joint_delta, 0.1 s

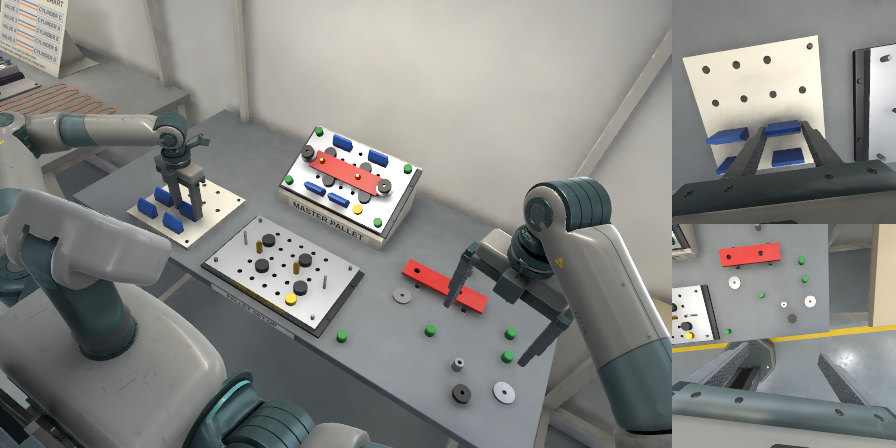R joints 149 69 -111 114 -57 112 -118, 402 -421 313, 0 0 -100, -25 -97 0, 128. L joints 96 69 -93 120 93 -91 52, 493 383 44, 0 0 -100, 0 -100 0, 65. Torso joints 623. Base. Camera -45 -347 867, 64 31 -71, 52 -85 9

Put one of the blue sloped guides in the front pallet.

L500499500500501499500482 B500500500
